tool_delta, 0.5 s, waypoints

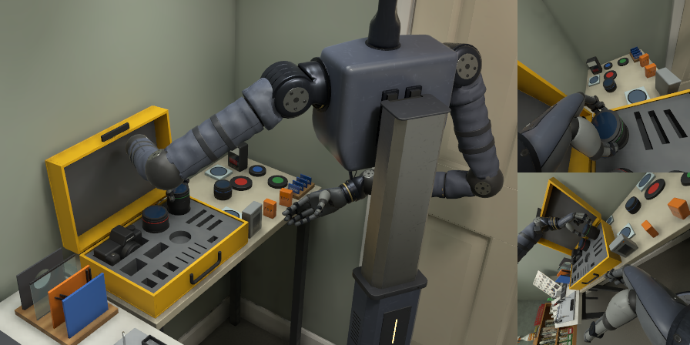R 149 1129 1604, -61 9 -78, -67 46 58, 96, tips 15 -12 123, 21 106 124, 4 106 125, -13 107 122, -28 104 102. L -207 1150 1737, 20 98 -7, -35 0 -94, 59, tips 15 -9 125, 24 -84 126, 6 -83 125, -10 -43 56, -22 -42 51. Base. Camera 1290, 1 53 85, 100 -3 0

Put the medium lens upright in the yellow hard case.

R500500500t500500500i500500500m500500500r500500500 L498500512500500500485t502468494i499517498m500517496r500500500l500500500 B500500500
